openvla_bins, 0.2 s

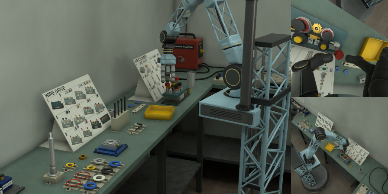R 137 -91 2686, -1 100 8, -3 8 -100, 34, tips 0 -30 158, 30 124 158, 0 27 160, -30 124 157. Base. Camera 809, -1 -96 -28

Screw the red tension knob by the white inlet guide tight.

129 134 128 127 57 106 48 128 131 128 128 128 128 128 125 128 128 128 128 128 128 128
